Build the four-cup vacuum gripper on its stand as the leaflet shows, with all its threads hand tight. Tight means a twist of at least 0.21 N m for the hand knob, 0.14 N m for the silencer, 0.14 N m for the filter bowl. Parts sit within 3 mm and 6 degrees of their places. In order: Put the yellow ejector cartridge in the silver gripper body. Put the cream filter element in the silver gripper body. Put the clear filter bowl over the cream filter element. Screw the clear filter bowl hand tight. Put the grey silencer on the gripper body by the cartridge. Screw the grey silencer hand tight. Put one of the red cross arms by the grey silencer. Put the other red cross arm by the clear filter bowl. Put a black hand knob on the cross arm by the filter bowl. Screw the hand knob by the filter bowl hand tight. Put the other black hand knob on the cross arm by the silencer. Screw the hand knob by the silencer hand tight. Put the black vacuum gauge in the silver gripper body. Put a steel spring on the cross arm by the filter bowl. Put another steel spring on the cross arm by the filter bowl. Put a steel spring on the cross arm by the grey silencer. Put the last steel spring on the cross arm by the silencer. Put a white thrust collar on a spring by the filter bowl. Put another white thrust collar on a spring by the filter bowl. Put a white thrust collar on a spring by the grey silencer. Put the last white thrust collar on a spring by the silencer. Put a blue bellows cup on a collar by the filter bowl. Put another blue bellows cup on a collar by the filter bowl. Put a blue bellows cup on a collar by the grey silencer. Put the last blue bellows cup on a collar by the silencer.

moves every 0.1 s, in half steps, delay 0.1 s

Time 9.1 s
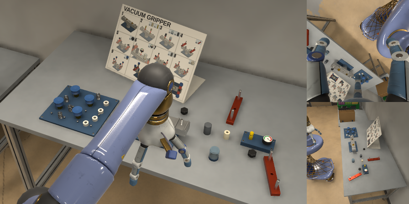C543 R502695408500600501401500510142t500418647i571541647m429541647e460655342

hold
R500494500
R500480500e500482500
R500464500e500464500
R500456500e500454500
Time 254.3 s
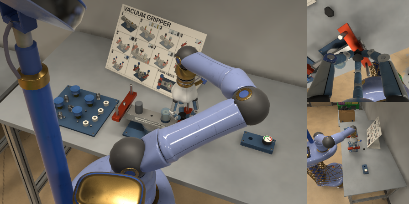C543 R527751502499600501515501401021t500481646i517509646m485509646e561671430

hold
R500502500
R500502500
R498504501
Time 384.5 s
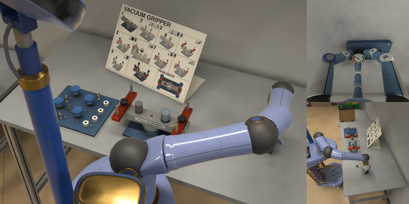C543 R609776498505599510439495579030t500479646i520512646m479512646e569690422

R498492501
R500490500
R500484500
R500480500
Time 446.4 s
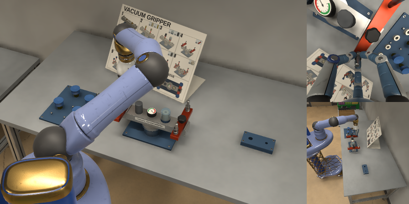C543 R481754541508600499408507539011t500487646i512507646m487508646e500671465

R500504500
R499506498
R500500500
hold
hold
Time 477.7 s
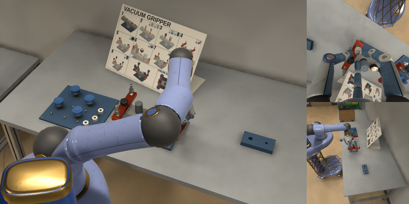C543 R522743490501600501408500539026t500479647i519511646m482510646e506669410

R498490501
R493480504
R474480518500502500500
R452484535500506500500
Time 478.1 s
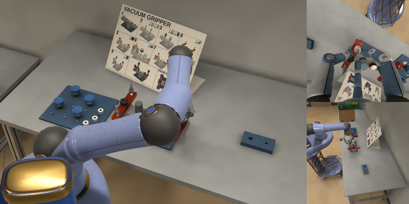C543 R521740491501600501408501539026t500479647i519511646m482510646e505668410

R433492547500510500500
R422496553500512500500
R416500555501512502500
R415500557501512502500e497486559
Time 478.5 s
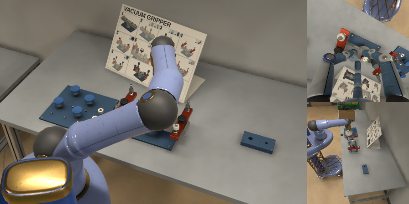C543 R507739501501600500411501546026t500479647i519511646m482510646e504663418

R415500559501512502500e496488564
R417500558501512502500e491486567
R419500558500512500500e487486569
R419500558500512500500t500499500m500501500
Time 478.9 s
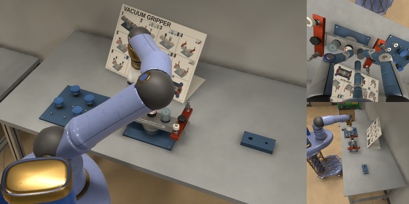C543 R489739513501600500416501554026t500479647i519511646m481510646e503660432

R419500556502512501500
R417500557502512501500
R415502557501512502500
R417510558501512502500
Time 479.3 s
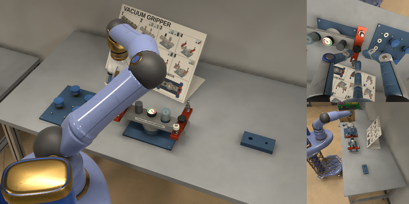C543 R472739525501600500421501561027t500478647i519511646m482511646e498657447

R423526555502512499500
R429542549502512499500
R441562539501512502500
R455580530501510502500
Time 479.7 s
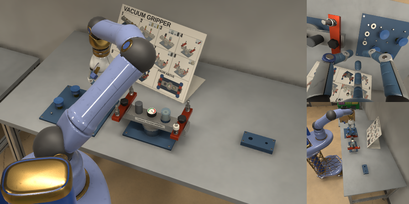C543 R456746537501600500427501568027t500478647i519511646m482511647e492658465

R468592520
R477594515
R490588507
R499574502
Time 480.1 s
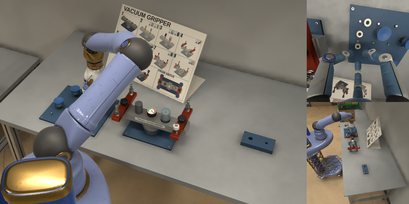C543 R449765541501600499429501571027t500478647i519511646m482511646e489667477

R504552499
R502532499502500499500
R502516499
hold
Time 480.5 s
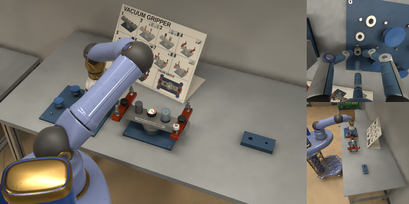C543 R450775541501600500429501570027t500478647i519511646m482511646e490673481

hold
hold
hold
R500504500
R502508501
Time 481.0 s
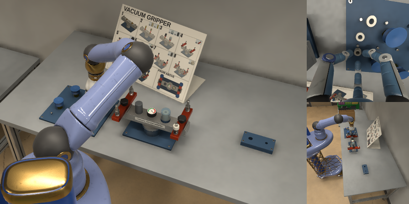C543 R450776541501600500429500571027t500478647i519511646m482511646e490673481

R502510501
R502510499
R499510498
R500510500
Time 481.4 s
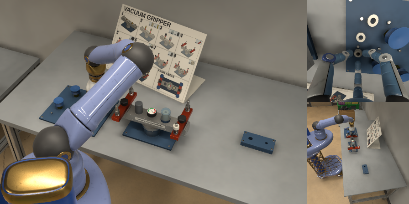C543 R450778541501600500429500571027t500478647i519511646m482511646e490674482

R502510499
R502510499
R500508500
R500504500
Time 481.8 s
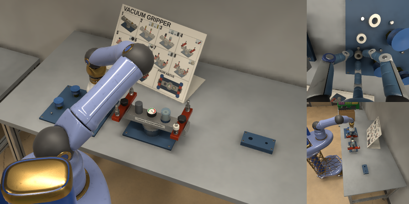C543 R450780541501600500429500571027t500478647i519511646m482511646e490676483

R500502500
R500502500
hold
R500502500
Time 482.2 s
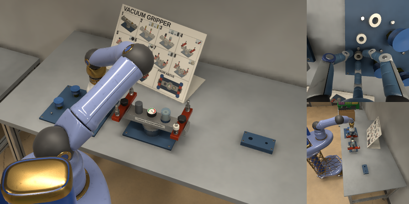C543 R450781541501600500429500571027t500478647i519511646m482511646e490676483

R500502500
hold
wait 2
Rt500505500i496498500m504497500
hold
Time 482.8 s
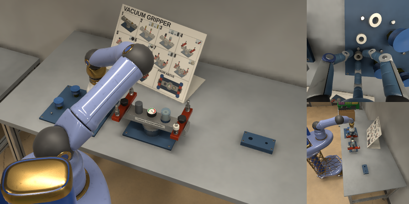C543 R450781541501600500429500571027t500478647i519511646m482511646e490676483

Rt500505500m504497500
Rt500505500i496498500m504497500
Rt500501500i499499500m501500500
Rt500503498i496498498m504497497
Rt500506496i492495495m509495495
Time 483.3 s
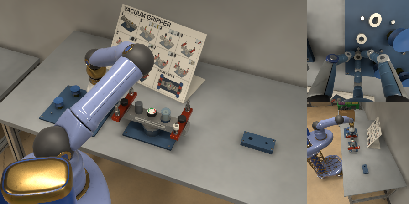C543 R450781541501600500429500571018t500483647i515509647m485509647e490676483

Rt500509496i489494494m511493494
Ri490494495
Rm510494495
hold
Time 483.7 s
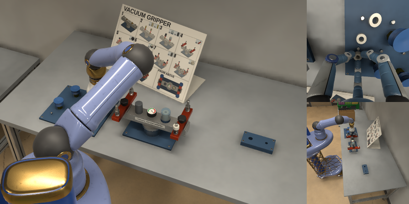C543 R450781541501600500429500571016t500484646i514508646m486508646e490676483

Rt500508496
hold
hold
R500492500
R500482500
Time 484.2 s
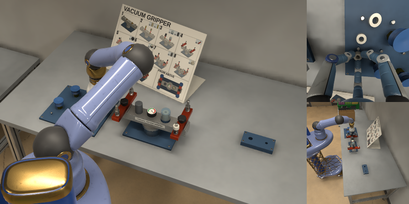C543 R450781541501600500429500571016t500484646i514508646m486508646e490676483

R500466500
R500450500
R502432501
R502420499500498500500
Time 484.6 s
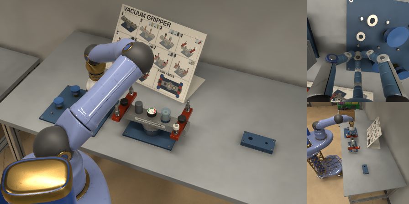C543 R450774541501600500429500571016t500484646i514508646m486508646e490673481

R510408497500494500500
R517402495498490501500
R529402493498488501500
R541408492500488500500
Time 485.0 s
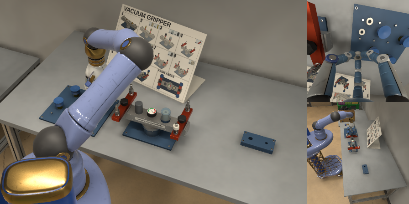C543 R452756541501600501426500568016t500484646i514508646m486508646e490664473

R564428485500488500500
R585448478498488501500e529498445
R597468475498488501500
R601482474498488501500
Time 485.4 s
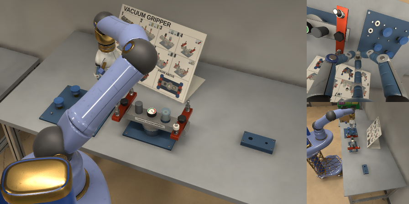C543 R465740538501600501421500561016t500484646i514508646m486508646e494659462

R603490473499488498500
R604496471499488498500
R602500471499488498500
R603502473500488500500
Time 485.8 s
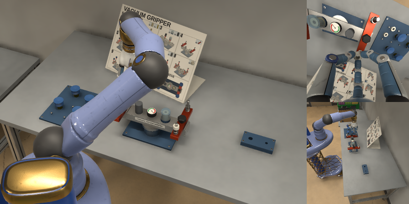C543 R486737532500600501415500553016t500484646i514508646m486508646e500662451

R604500477500488500500
R604500477499488498500
R603500475499488498500
R603500473499488498500i491494495m509493495
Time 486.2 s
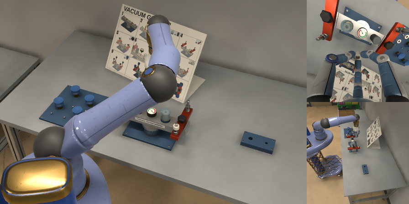C543 R508737527500600501411499545016t500484646i514508646m486508646e505666444

R595504475499490498500
R585508476
R568514482499498498500
R548518486
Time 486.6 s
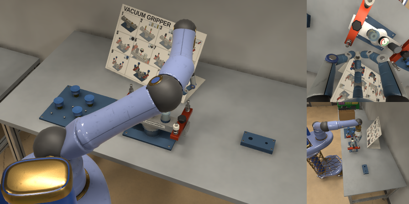C543 R528738521500600501408499539016t500484646i514508646m486508646e509672441

R525518492
R508516498
R500510500
hold
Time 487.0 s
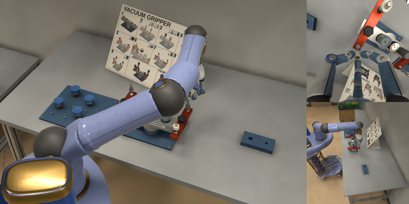C543 R535742519500600500408500539016t500484646i514508646m486508646e510674440

hold
hold
R500500500
R498502499
R498504499
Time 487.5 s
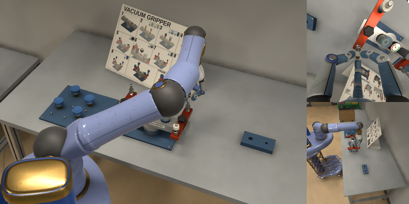C543 R534742519500600500408500539016t500484646i514508646m486508646e510675440

R499506498
R499508498i492493496m509493495
R500506500
R500506500
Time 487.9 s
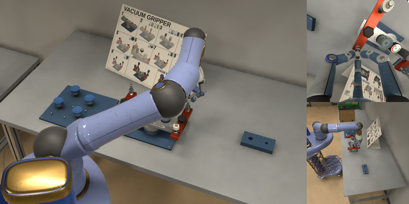C543 R534744519500600500408500539016t500484646i514508646m486508646e511675440

R502506499
R501506498
R500506500
R500508500
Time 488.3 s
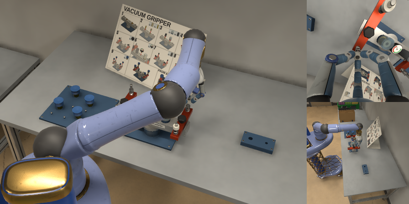C543 R534745519500600500408500539016t500484646i514508646m486508646e511675440

R500508500
R500506500
R500506500
R500508500
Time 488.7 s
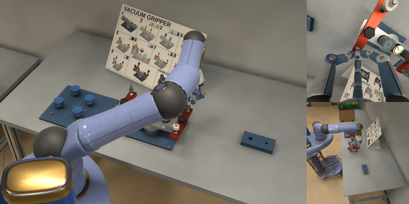C543 R534747519501600500408500539016t500484646i514508646m486508646e511676440

R500508500
R500506500
R500506500
hold
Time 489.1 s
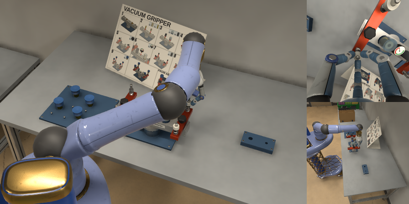C543 R534748519500600500408500539016t500484646i514508646m486508646e511677440

R500504500
R500504500
R500504500
R500504500
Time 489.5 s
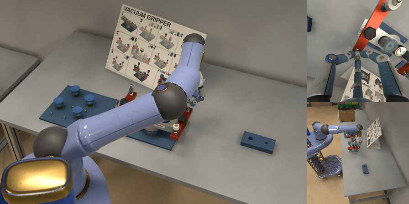C543 R534749519500600500408500539016t500484646i514508646m486508646e512677440

R500504500
R502504499
R502504499
R500504500i491495495m508493495
R500506500
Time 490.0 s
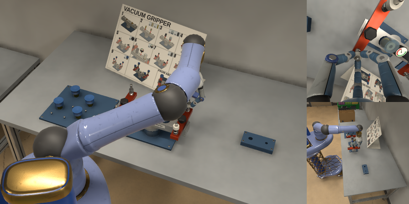C543 R534750519500600500408500539016t500484646i514508646m486508646e512678440

R500500500
hold
hold
hold
